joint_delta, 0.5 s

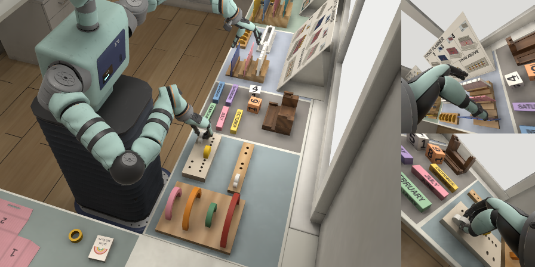R joints 71 43 -71 125 70 -107 125, 433 -44 50, -2 6 -100, 100 8 -2, 7, tips 15 32 104, 20 52 104, 4 51 102. L joints 76 86 -56 123 99 -109 122, 489 320 197, 0 0 -100, -85 -52 0, 81, tips 13 10 103, 18 -89 104, 3 -90 105. Torso joints 230. Base. Camera 710 -839 1016, -22 62 -75, 95 32 -1

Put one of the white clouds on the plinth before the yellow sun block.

R496498498497493504497493t500505498i500498499m500497499 L500500500499500500500500 B500500500
